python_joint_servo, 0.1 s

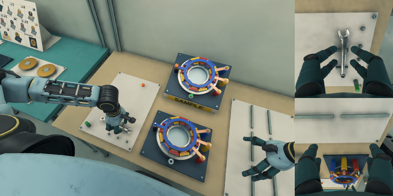R joints 81 86 -106 123 -92 60 35, 351 -290 987, 0 26 -97, -100 1 0, 112, tips 19 -66 132, 19 66 131, -19 66 131, -19 -66 131. L joints 50 72 -88 131 56 -72 63, 301 241 932, 0 0 -100, -100 3 0, 30, tips 19 23 131, 19 -23 131, -19 -23 131, -19 23 131. Torso joints 843. Base. Camera 118 26 1530, 51 21 -83, 38 -93 0
right.servo_j([1.407, 1.494, -1.852, 2.147, -1.611, 1.049, 0.617])
right.gripper.move(0.112)
right.move_thumb(0.019, -0.066, 0.132)
right.move_index(0.019, 0.066, 0.131)
right.move_middle(-0.019, 0.066, 0.131)
right.move_ring(-0.019, -0.066, 0.131)
left.servo_j([0.880, 1.257, -1.538, 2.294, 0.978, -1.263, 1.104])
left.gripper.move(0.030)
left.move_thumb(0.019, 0.023, 0.131)
left.move_index(0.019, -0.023, 0.131)
left.move_middle(-0.019, -0.023, 0.131)
left.move_ring(-0.019, 0.023, 0.131)
torso.move(0.843)
base.move(0.000, 0.000, 0.000)

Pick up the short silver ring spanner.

right.move_index(0.019, 0.066, 0.132)
right.move_middle(-0.019, 0.066, 0.132)
right.move_ring(-0.019, -0.067, 0.131)
left.servo_j([0.867, 1.245, -1.551, 2.274, 0.959, -1.246, 1.074])
left.move_middle(-0.019, -0.024, 0.131)
